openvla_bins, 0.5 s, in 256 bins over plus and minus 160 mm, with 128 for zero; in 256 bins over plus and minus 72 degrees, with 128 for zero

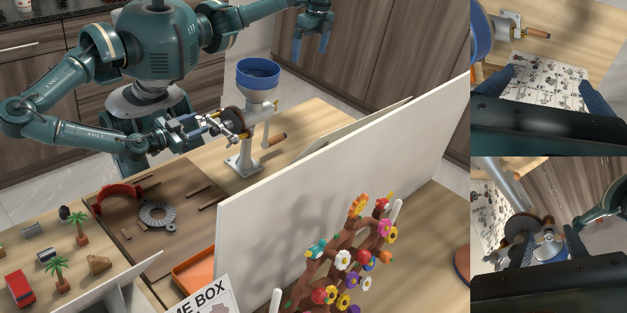R -109 -100 1268, 76 -36 54, -61 -69 39, 50. L 220 -309 1277, -7 78 62, 77 -35 54, 110. Base. Camera 1682, 7 -78 -62

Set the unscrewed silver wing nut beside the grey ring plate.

129 126 126 128 128 128 101 128 128 128 128 128 128 255 128 128 128
